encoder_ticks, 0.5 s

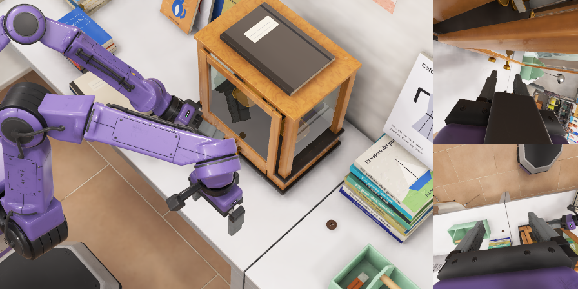R joints 166 -14 -53 106 47 -93 -28, 350 -471 426, 0 0 -100, 0 100 0, 94. L joints 98 -8 48 68 -31 4 42, 583 -215 134, 40 -75 -53, 0 -58 82, 38. Torso joints 730. Camera -64 -925 1725, 34 37 -86, 73 -69 -1
3940,1892,1448,3249,2584,995,1727,94,3162,1956,2599,2821,1699,2093,2526,38,730

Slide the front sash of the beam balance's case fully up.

3940,1892,1448,3249,2584,994,1727,94,3032,1880,2654,2609,1683,2000,2504,38,730
